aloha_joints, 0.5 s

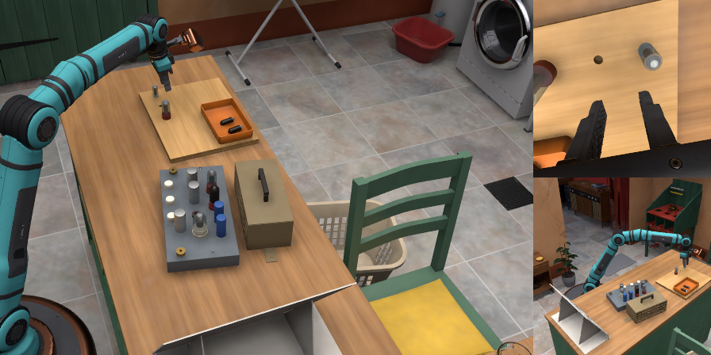R joints -27 23 71 -4 78 39, 838 370 91, 16 -1 -99, 19 98 3, 35. Base. Camera -6 -1228 1312, 47 57 -67, 80 -60 5
[-0.464, 0.404, 1.234, -0.079, 1.359, 0.673, 0.32, 0.000, 0.000, 0.000]

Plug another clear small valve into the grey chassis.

[-0.497, 0.473, 1.124, 0.002, 1.541, 0.728, 0.32, 0.000, 0.000, 0.000]
